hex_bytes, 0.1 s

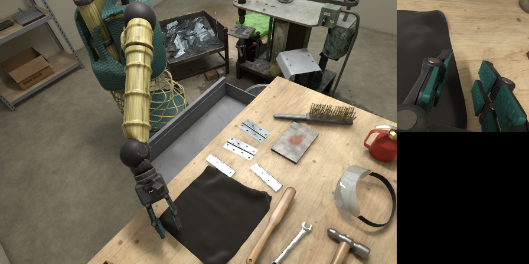R -177 713 243, 32 67 -67, -90 1 -43, 39. Camera 1673, -10 77 63, 99 13 0

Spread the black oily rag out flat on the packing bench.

7FB7FA824800800800A7E
